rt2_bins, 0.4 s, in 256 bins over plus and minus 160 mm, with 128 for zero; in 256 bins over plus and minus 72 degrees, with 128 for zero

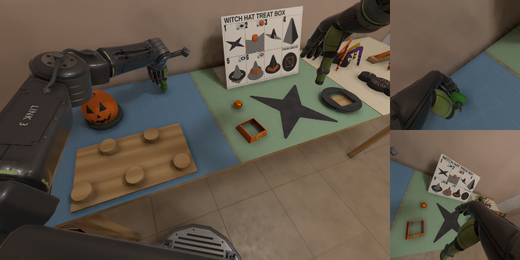R 511 -218 296, 0 0 -100, 100 0 0, 96, tips 15 -12 123, 21 106 124, 4 106 125, -13 107 122, -28 104 102. L 710 248 53, 0 0 -100, -88 -47 0, 23, tips 15 -25 124, 21 -62 126, 4 -63 125, -12 -56 122, -28 -57 109. Base. Camera 99 11 517, 61 9 -79, 15 -99 0

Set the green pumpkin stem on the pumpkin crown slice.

0 128 128 128 128 128 128 0 128 128 128 128 128 128 128 128 128 128 128 128 128 128 128 106 151 162 128 128 148 235 128 128 128 128 128 128 128 128 128 128 128 128 128 128 128 128 128 128
